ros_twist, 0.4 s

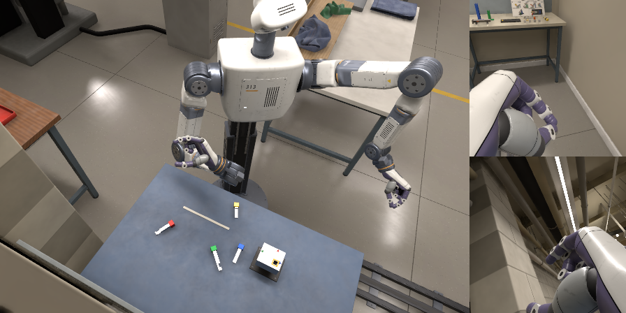R 352 -310 484, 25 -94 24, -65 2 76, 36, tips 15 11 125, 15 82 125, 6 43 74, -10 40 66, -21 39 60. L 510 467 256, 63 -21 -75, -51 -84 -19, 0, tips 14 -41 121, 18 -49 121, 6 -45 63, -10 -42 56, -22 -38 54. Base. Camera 906 -263 1224, -57 14 -81, 15 99 6

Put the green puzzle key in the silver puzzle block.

right_twist: {linear: {x: 0.077, y: -0.014, z: -0.123}, angular: {x: 0.31, y: 0.25, z: 0.55}}
right_gripper: {position: 0.037}
right_thumb: {thumb_x: 0.000, thumb_y: 0.000, thumb_z: 0.000}
right_index: {index_x: 0.000, index_y: 0.000, index_z: 0.000}
right_middle: {middle_x: 0.000, middle_y: 0.000, middle_z: 0.000}
right_ring: {ring_x: 0.000, ring_y: 0.000, ring_z: 0.000}
right_little: {little_x: 0.000, little_y: 0.000, little_z: 0.000}
left_twist: {linear: {x: 0.000, y: 0.000, z: 0.000}, angular: {x: 0.00, y: 0.00, z: 0.00}}
left_gripper: {position: 0.000}
left_thumb: {thumb_x: 0.000, thumb_y: 0.000, thumb_z: 0.000}
left_index: {index_x: 0.000, index_y: 0.000, index_z: 0.000}
left_middle: {middle_x: 0.000, middle_y: 0.000, middle_z: 0.000}
left_ring: {ring_x: 0.000, ring_y: 0.000, ring_z: 0.000}
left_little: {little_x: 0.000, little_y: 0.000, little_z: 0.000}
cmd_vel: {linear: {x: 0.000, y: 0.000}, angular: {z: 0.000}}
